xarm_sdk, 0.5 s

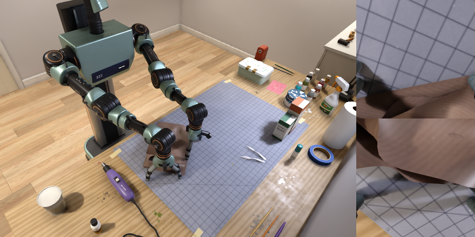R 697 -143 17, 4 -4 -100, 58 82 -1, 122, tips 0 -70 145, 12 69 146, -12 69 146. L 672 75 15, 0 1 -100, 34 -94 -1, 124, tips 0 71 145, 12 -70 147, -12 -70 147. Camera 1114 -515 916, -49 52 -70, 70 71 4
right.set_servo_cartesian([696.5, -143.5, 16.6, -179.4, 3.1, 144.9])
right.set_gripper_position(821)
right.move_thumb(0.0, -70.1, 145.4)
right.move_index(11.5, 68.7, 146.2)
right.move_middle(-11.5, 68.9, 146.5)
left.set_servo_cartesian([671.6, 75.2, 15.3, -179.6, -0.4, 19.9])
left.set_gripper_position(838)
left.move_thumb(0.0, 71.1, 145.5)
left.move_index(11.5, -70.3, 146.6)
left.move_middle(-11.5, -70.3, 146.9)

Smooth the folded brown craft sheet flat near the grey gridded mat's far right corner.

right.set_servo_cartesian([693.2, -139.8, 12.1, -178.7, 2.9, 145.1])
right.set_gripper_position(824)
right.move_thumb(0.0, -70.6, 145.4)
right.move_index(11.5, 69.7, 147.2)
right.move_middle(-11.5, 69.3, 146.1)
left.set_servo_cartesian([670.2, 75.9, 9.7, -178.4, -0.1, 20.0])
left.set_gripper_position(823)
left.move_thumb(0.0, 69.4, 147.1)
left.move_index(11.5, -69.6, 146.1)
left.move_middle(-11.5, -69.5, 146.9)
